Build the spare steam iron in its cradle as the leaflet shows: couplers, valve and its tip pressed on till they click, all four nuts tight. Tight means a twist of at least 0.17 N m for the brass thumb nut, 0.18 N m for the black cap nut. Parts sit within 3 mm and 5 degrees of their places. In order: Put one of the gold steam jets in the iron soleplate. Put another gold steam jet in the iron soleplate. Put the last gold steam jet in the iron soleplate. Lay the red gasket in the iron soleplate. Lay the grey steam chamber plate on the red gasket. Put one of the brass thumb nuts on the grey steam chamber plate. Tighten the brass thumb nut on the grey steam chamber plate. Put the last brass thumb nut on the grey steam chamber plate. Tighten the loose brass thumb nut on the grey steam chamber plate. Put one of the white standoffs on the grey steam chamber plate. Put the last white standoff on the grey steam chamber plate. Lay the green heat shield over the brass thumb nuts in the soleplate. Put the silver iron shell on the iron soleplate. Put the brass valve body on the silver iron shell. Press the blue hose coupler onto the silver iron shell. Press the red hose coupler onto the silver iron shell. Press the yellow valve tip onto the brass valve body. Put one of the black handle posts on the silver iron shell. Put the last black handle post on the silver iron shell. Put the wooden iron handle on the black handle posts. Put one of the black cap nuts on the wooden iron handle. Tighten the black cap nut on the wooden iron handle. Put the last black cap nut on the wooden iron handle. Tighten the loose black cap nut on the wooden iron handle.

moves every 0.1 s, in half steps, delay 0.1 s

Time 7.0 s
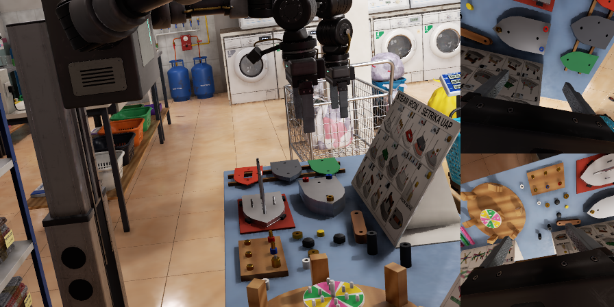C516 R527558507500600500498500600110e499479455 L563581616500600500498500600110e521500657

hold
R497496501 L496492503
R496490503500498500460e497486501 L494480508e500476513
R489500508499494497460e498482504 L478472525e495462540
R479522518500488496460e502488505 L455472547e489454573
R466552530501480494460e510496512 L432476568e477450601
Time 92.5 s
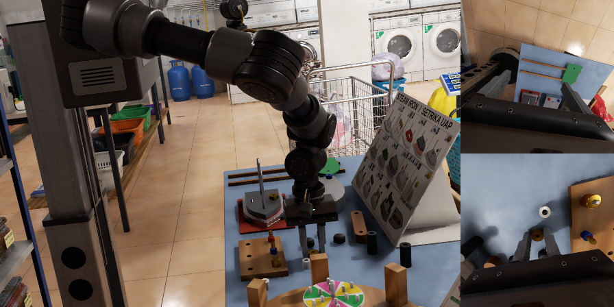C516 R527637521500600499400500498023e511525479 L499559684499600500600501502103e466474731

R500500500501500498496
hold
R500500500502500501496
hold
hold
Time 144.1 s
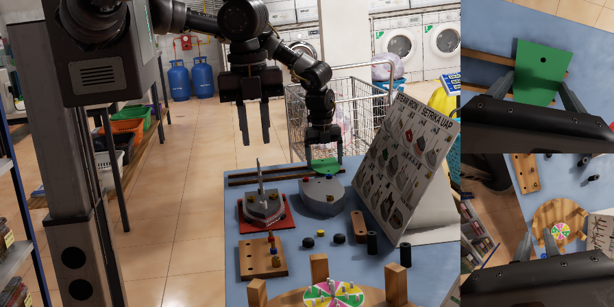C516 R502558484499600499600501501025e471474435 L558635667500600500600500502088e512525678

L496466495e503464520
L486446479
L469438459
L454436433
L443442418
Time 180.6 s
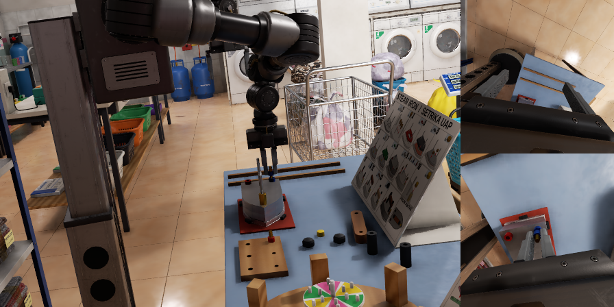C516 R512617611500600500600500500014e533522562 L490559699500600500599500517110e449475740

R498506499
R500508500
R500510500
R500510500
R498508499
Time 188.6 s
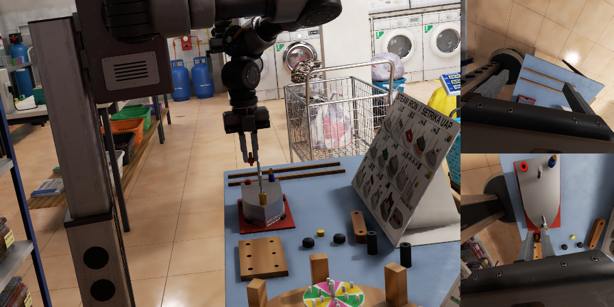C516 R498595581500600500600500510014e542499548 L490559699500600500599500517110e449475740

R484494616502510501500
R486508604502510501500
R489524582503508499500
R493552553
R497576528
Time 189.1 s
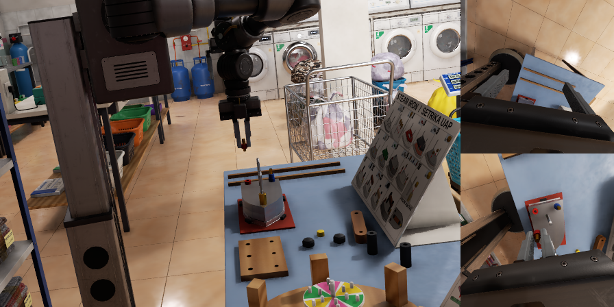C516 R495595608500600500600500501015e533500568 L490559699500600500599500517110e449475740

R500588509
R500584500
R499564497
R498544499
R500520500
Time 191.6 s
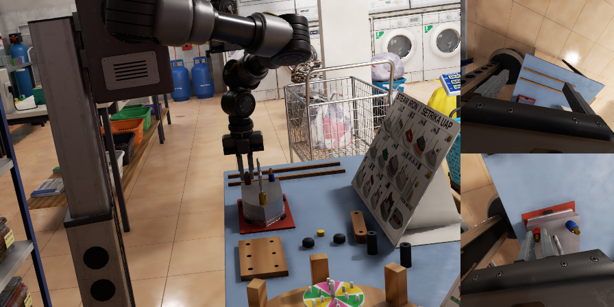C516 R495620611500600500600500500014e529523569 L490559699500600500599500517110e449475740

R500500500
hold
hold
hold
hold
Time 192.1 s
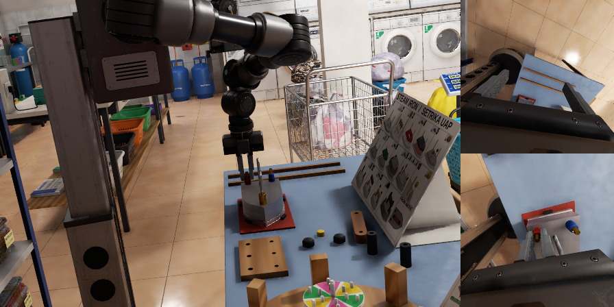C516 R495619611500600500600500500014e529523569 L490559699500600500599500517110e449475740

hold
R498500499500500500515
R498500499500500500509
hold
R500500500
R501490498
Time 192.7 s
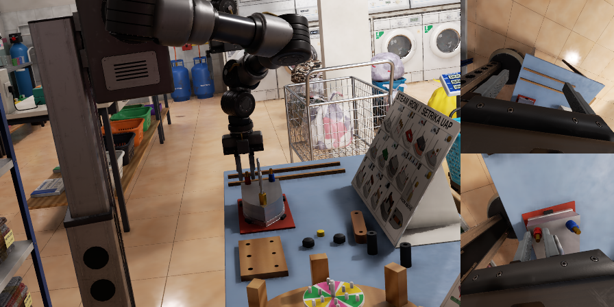C516 R495620611500600500600500500023e528523569 L490559699500600500599500517110e449475740

R501474498
R504446497500498500500
R505418494
R516400479500496500513e527410487
R528402456500492500500e536394467
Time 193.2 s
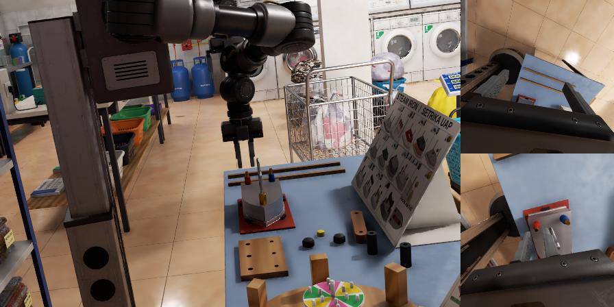C516 R495607610500600501600500501023e531516569 L490559699500600500599500517110e449475740

R542414434500488500500e539404443
R549428420499486502500e543422419
R553458412499486502500
R556496410499486502500
R557532408499486502500
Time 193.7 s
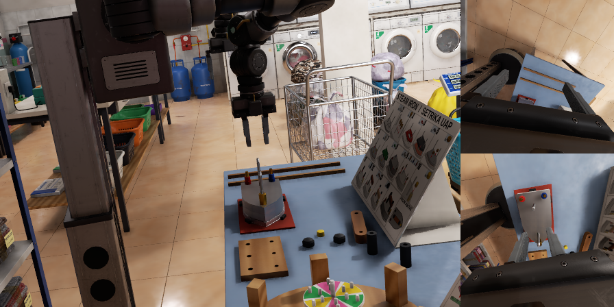C516 R506591593500600501599500511036e540496554 L490559699500600500599500517110e449475740

R555556412500486500500
R554568415498486499500
R553572417498486499500e506560399
R553572417500486500500e499556394
R551572416500488500500e494548400
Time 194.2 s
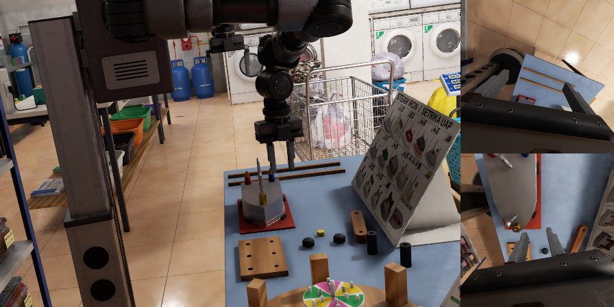C516 R519605572500600500597500523036e544505528 L490559699500600500599500517110e449475740

R552570419500488500500
R552570419500486500500
R548566426501488498500
R543560435501490498500
R532550451501492498500
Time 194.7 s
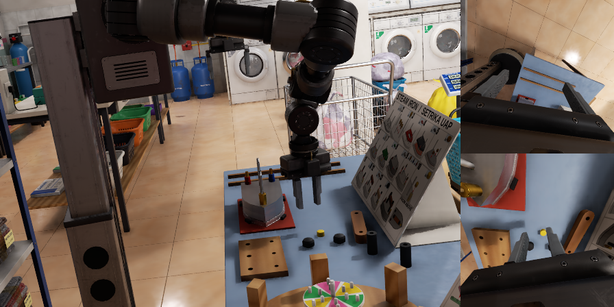C516 R531622552500600500594500534036e541515505 L490559699500600500599500517110e449475740

R518538474
R506524492
R500512500
hold
hold
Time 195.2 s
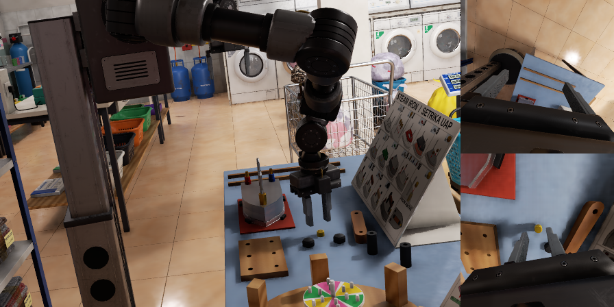C516 R534629547500600500593500536036e539520500 L490559699500600500599500517110e449475740

hold
R501508498
R503518499
R504530497
R504536497
R501532498
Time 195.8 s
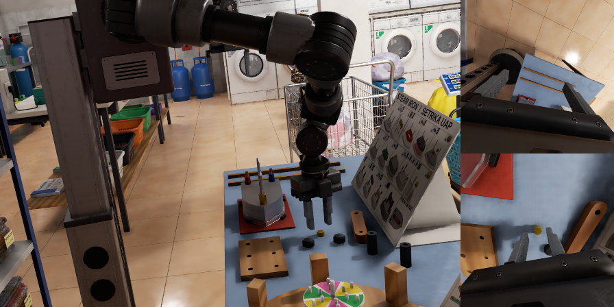C516 R535633547500600500593500536036e539522501 L490559699500600500599500517110e449475740

R500520500
R500510500
R500504500500500500500
R500500500
R500498500500500500477
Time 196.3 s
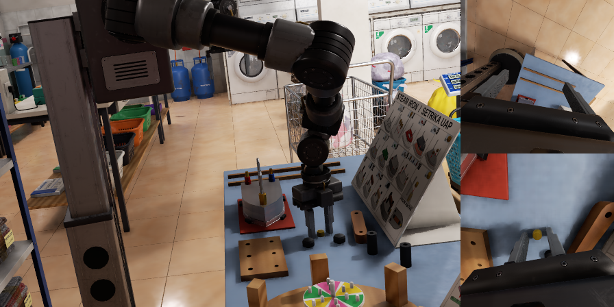C516 R535637547500600500593500536036e538525502 L490559699500600500599500517110e449475740

hold
hold
R500500500
R500500500500500500493
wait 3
R497484501
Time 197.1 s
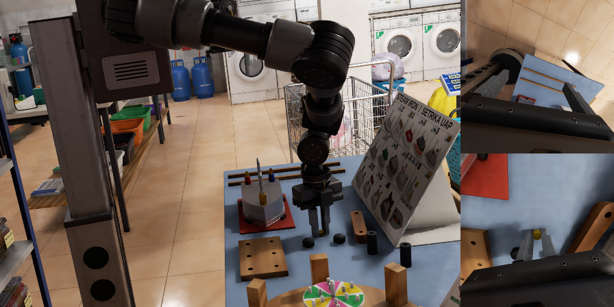C516 R535637547500600500593500536017e538525502 L490559699500600500599500517110e449475740

R494466503500498500500
R477446517500494500500
R455438530499490502500e516464526
R436434548500486500500
R426436556500482500500
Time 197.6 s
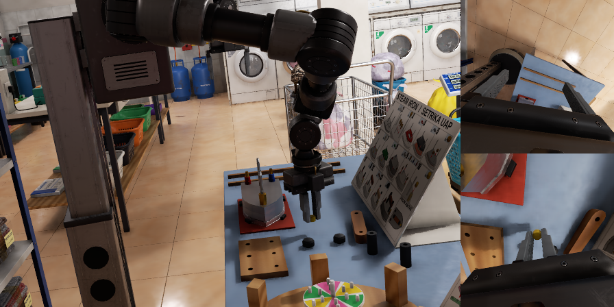C516 R529627551500600501591500540017e540520502 L490559699500600500599500517110e449475740

R417438560499480502500
R416440557499482502500
R420446553497482501500
R429454549500484500500
R443472540500486500500
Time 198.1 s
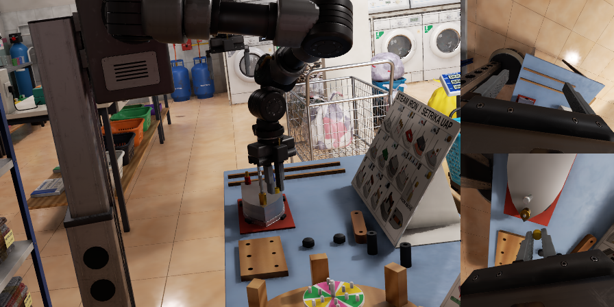C516 R510612565500600500584500554017e543514521 L490559699500600500599500517110e449475740

R459488531500490500500
R476508517
R490520506
R498518499
hold
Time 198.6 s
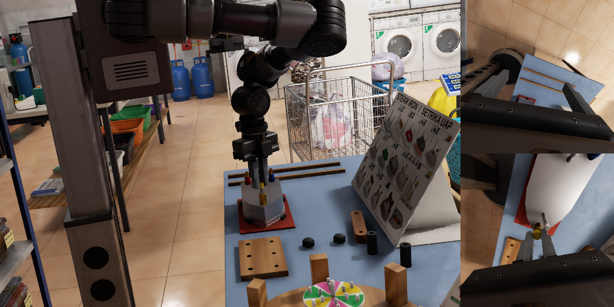C516 R503612571500600500581500559017e543515533 L490559699500600500599500517110e449475740

hold
hold
hold
R500504500
R500508500
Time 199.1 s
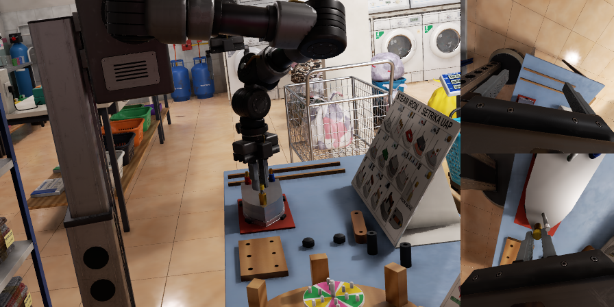C516 R503612571500600500581500559017e542516533 L490559699500600500599500517110e449475740

R501510498
R501508498
R500508500
R500512500
R501514498
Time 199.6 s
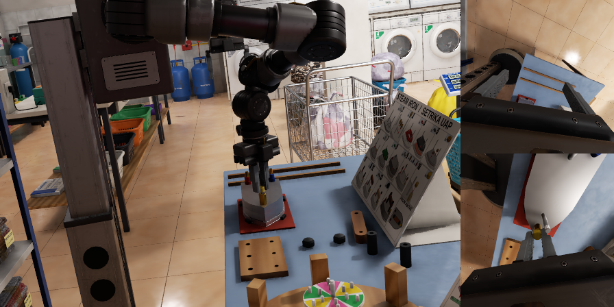C516 R503614570500600500581500559017e542517532 L490559699500600500599500517110e449475740

R501500498500500500504
hold
hold
R498500499
hold
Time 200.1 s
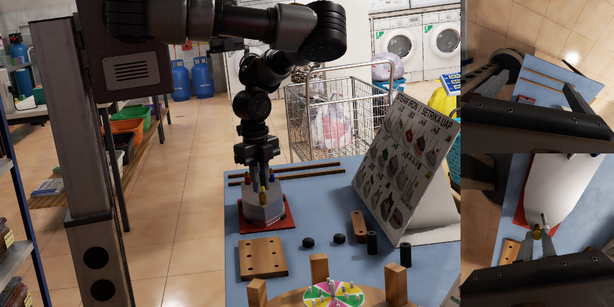C516 R503614571500600500581500559017e542517532 L490559699500600500599500517110e449475740

hold
hold
R502502496
R503504495
R502506496
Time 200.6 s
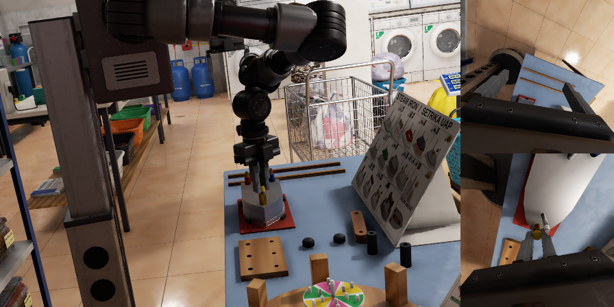C516 R503614570500600500581500559017e542517532 L490559699500600500599500517110e449475740

R501508498
R501510498
R501510498
hold
R501508498
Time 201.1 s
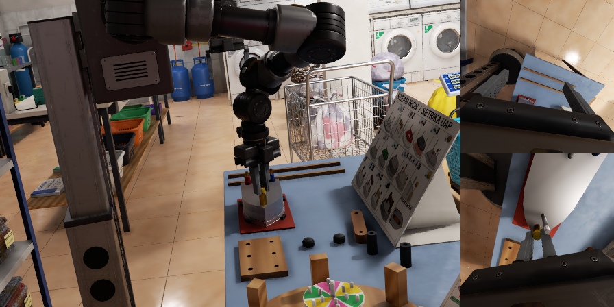C516 R503615570500600500581500559017e542518532 L490559699500600500599500517110e449475740

hold
hold
hold
R501508498
R500512500
R500516500
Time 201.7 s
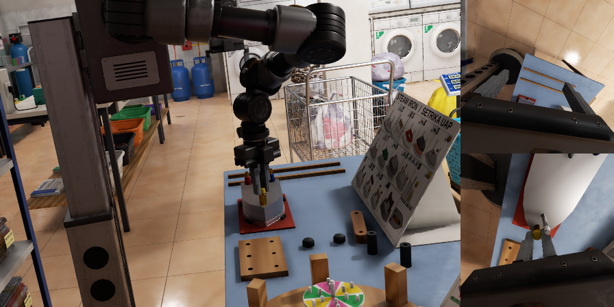C516 R503615570500600500581500559017e542518532 L490559699500600500599500517110e449475740

R500518500
R500516500
hold
R502500501
hold
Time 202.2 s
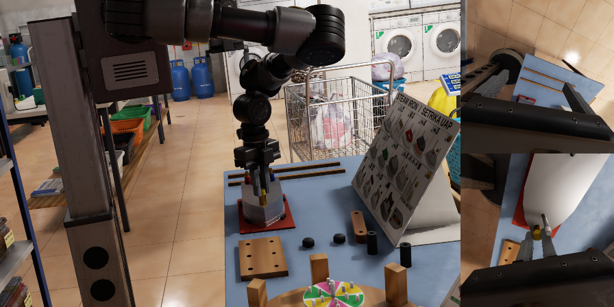C516 R503616570501600500581499559017e542519532 L490559699500600500599500517110e449475740

hold
hold
hold
hold
R500502500500500500515
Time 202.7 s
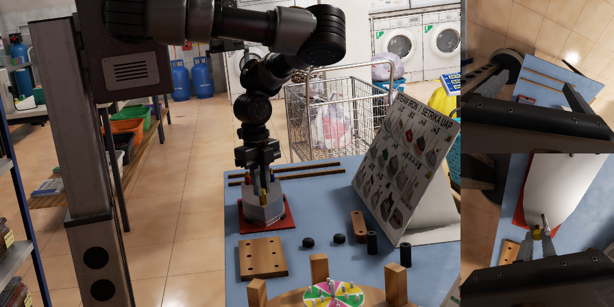C516 R503616570500600500581500559017e542519532 L490559699500600500599500517110e449475740

R500502500500500500508
hold
hold
R500490500
R503476499
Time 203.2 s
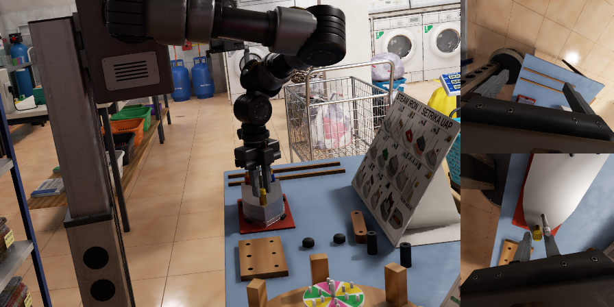C516 R503616570500600500581500559025e542519532 L490559699500600500599500517110e449475740

R515462490500506500500
R531458476499514502500
R553460455500522500515
R568472434500532500500
R583480419500538500500
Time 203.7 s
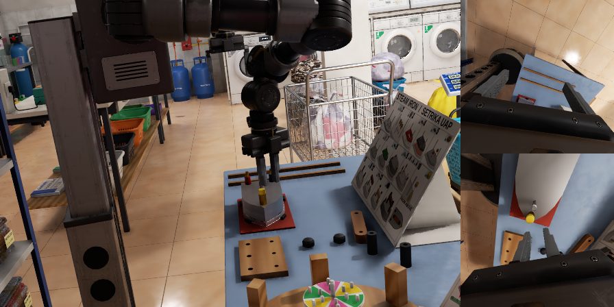C516 R511607564500600500586500550025e544511525 L490559699500600500599500517110e449475740

R588486415500540500500
R588488415500540500500
R587488419500540500500e477470393
R587490419500540500500e473474409
R588492418500540500500e471478417
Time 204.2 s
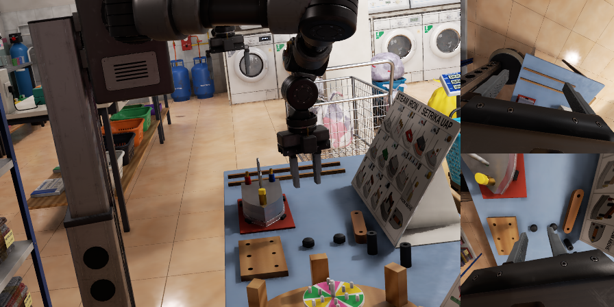C516 R532604544500600500598500518040e540504495 L490559699500600500599500517110e449475740

R587498419500540500500e472486429
R590504419500542500500e475492444
R584518426500538500500
R575538435500534500500
R556558450498524499500
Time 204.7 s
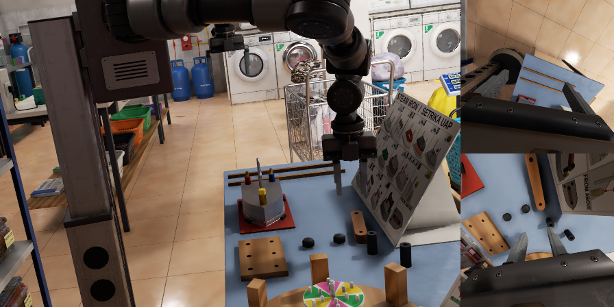C516 R553605524499600500599501484040e534500479 L490559699500600500599500517110e449475740

R535572468499516497500
R516566483
R503548495
R500528500
hold
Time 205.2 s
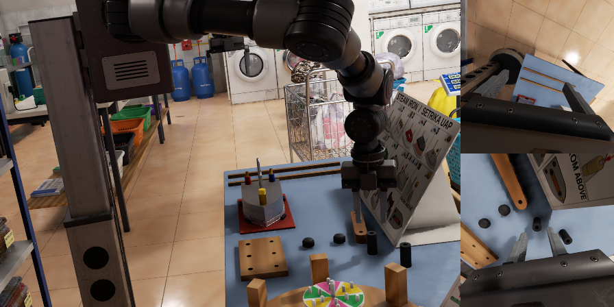C516 R559620518500600500597500475040e533510479 L490559699500600500599500517110e449475740

hold
hold
R498512499
R497524501
R497538501
R502542501
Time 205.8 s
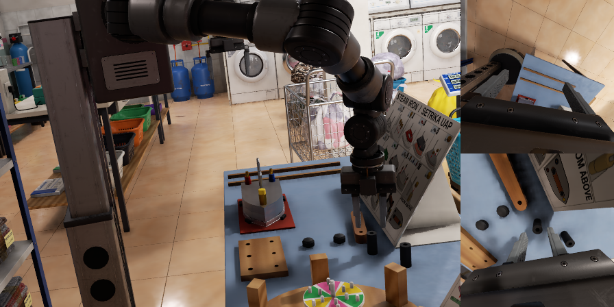C516 R559623518500600500597500475040e533512480 L490559699500600500599500517110e449475740

R500540500
R500528500
R500514500
hold
R500500500
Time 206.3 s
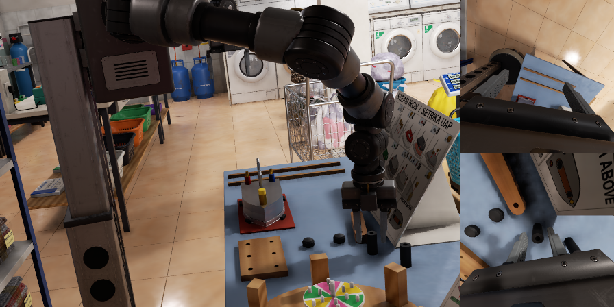C516 R559631518500600500597500475040e533518483 L490559699500600500599500517110e449475740

R500500500500502500477
hold
hold
hold
hold
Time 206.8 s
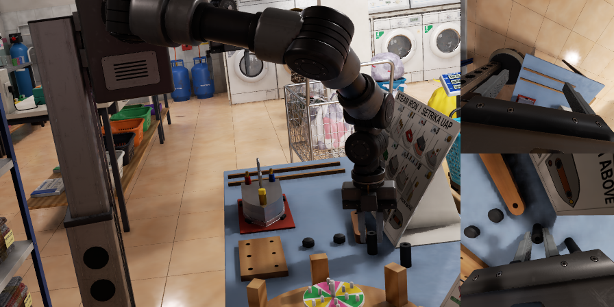C516 R559631518500600500597500474021e533518483 L490559699500600500599500517110e449475740

R500500500500500500494
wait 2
R497482501
R493464505500498500500
R479448523500496500500
R460444542500494500500
R439442565500492500500e513466514
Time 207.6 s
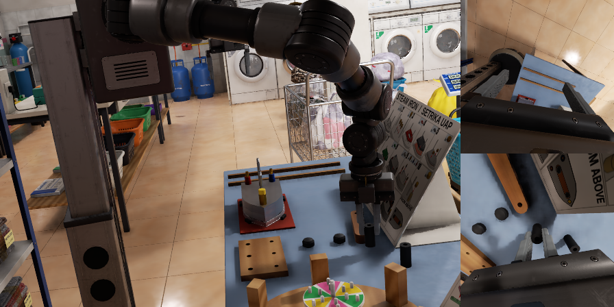C516 R557625520500600500597500475020e533514481 L490559699500600500599500517110e449475740

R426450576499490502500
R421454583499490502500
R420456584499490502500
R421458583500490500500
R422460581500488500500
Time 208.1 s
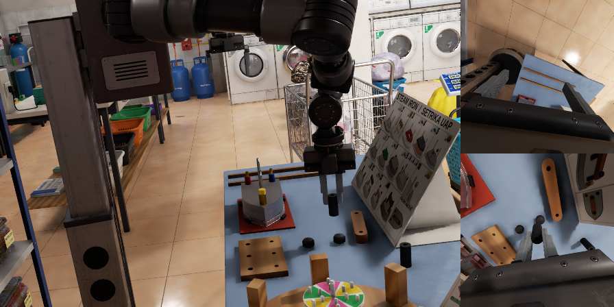C516 R540612539500600500599500483020e538508488 L490559699500600500599500517110e449475740

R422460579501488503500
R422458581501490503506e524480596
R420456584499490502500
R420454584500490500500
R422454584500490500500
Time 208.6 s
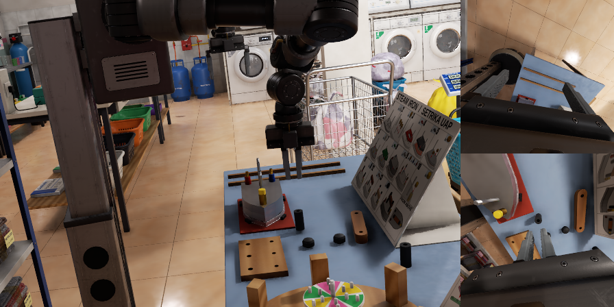C516 R521602559500600500600500492015e544505510 L490559699500600500599500517110e449475740

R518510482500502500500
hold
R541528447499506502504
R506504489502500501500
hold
